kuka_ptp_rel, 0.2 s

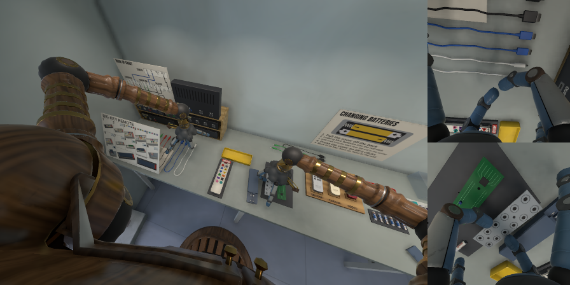R joints 54 67 -111 117 61 -81 -23, 535 -167 37, 0 3 -100, -3 100 3, 38, tips 0 -28 163, 132 0 168, 0 29 163, -132 0 168. L joints 57 99 -127 108 87 -52 -81, 594 382 78, -1 0 -100, 64 77 -1, 7, tips 0 13 163, 146 0 158, 0 -13 163, -146 0 158. Torso joints 401. Base. Head 20 52. Camera 108 27 839, 58 21 -79, 34 -94 0

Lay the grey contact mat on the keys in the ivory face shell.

R: PTP_REL {A1 0.01, A2 0.18, A3 0.49, A4 0.39, A5 0.35, A6 -0.47, A7 0.10}
R: GRIP(22.9)
L: GRIP(6.9)
